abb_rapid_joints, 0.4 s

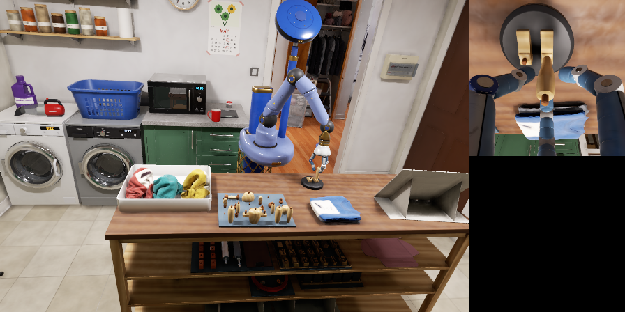R joints -26 23 16 121 -24 35 7, 389 239 105, 14 -5 -99, 60 80 5, 33, tips 0 -25 147, 21 12 146, -22 12 147. Torso joints 593. Base. Camera 1718 -512 860, -88 17 -44, 15 99 7
MoveAbsJ [-26.5,23.2,16.1,120.6,-23.9,35.1,7.4], vmax, fine, tool0;
g_MoveTo 33.4;
Set_thumb [0.0,-24.7,146.9];
Set_index [21.3,12.3,146.2];
Set_middle [-21.7,12.2,146.9];
Set_torso [592.8];
Set_base [0.0,0.0,0.0];

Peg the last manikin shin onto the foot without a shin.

MoveAbsJ [-23.5,17.5,18.7,118.3,-19.0,42.4,1.9], vmax, fine, tool0;
g_MoveTo 35.0;
Set_thumb [0.0,-25.7,146.9];
Set_index [22.3,13.3,147.2];
Set_middle [-22.7,13.1,147.0];
Set_base [0.2,0.0,0.0];
